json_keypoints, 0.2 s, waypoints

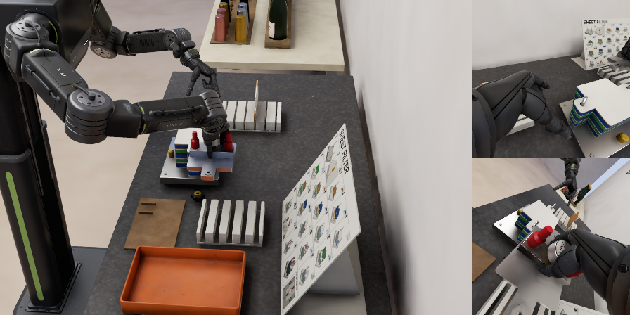R 505 -178 976, 1 0 -100, -1 100 0, 30, tips 16 21 106, 21 64 106, 3 64 104, -10 75 102, -23 77 91. L 441 157 964, -1 -64 -77, -100 1 0, 59, tips 12 10 103, 13 -87 105, 5 -36 63, -8 -34 56, -18 -32 50. Base. Camera 698 -1558 1882, -8 83 -56, 100 8 -1
{"right": {"points": [503.7, -177.7, 1096.5, 505.6, -203.2, 976.6, 504.9, -153.1, 976.4], "thumb": [15.6, 21.1, 105.6], "index": [21.4, 63.9, 106.1], "middle": [3.1, 63.7, 104.2], "ring": [-10.3, 75.1, 101.8], "little": [-23.3, 76.7, 91.1]}, "left": {"points": [442.0, 234.6, 1056.1, 401.6, 157.8, 964.2, 480.9, 157.1, 964.1], "thumb": [12.4, 10.5, 103.2], "index": [12.9, -86.6, 104.6], "middle": [5.0, -36.2, 62.8], "ring": [-8.4, -33.9, 55.6], "little": [-18.0, -32.4, 50.3]}, "base": [0.0, 0.0, 0.000]}

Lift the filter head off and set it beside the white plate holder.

{"right": {"points": [523.4, -232.6, 1088.6, 525.4, -251.2, 968.8, 524.9, -216.1, 968.5], "thumb": [17.7, 50.7, 94.2], "index": [19.6, 49.1, 103.1], "middle": [3.6, 50.4, 99.6], "ring": [-10.3, 74.9, 101.8], "little": [-23.5, 77.3, 90.9]}, "left": {"points": [441.5, 234.9, 1056.3, 401.1, 158.0, 964.4, 480.6, 157.4, 964.4], "thumb": [12.6, 9.9, 103.6], "index": [13.4, -89.1, 103.7], "middle": [5.1, -36.7, 63.0], "ring": [-8.4, -34.0, 55.1], "little": [-17.8, -32.3, 50.3]}, "base": [0.1, 0.1, 0.000]}
